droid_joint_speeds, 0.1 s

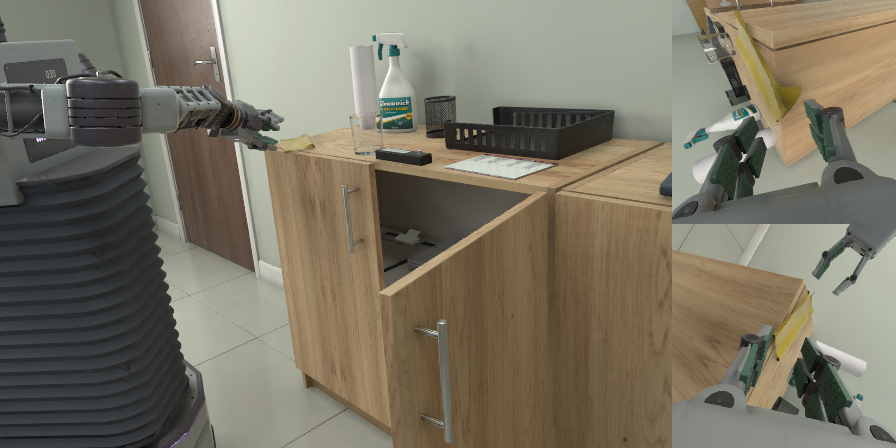R joints 85 12 -96 103 -138 30 -42, 492 289 855, 32 82 -47, 17 44 88, 40. L joints 120 135 -121 122 105 -36 48, 447 557 828, 88 -23 -42, -40 12 -91, 62. Torso joints 169. Camera 850 -1162 1091, -13 94 -31, 99 11 -11

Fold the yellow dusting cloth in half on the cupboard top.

[-0.01, 0.00, 0.00, 0.00, -0.02, 0.00, 0.00, 0.64, 0.05, 0.01, -0.17, -0.01, 0.18, 0.16, -0.23, 0.45, 0.007]
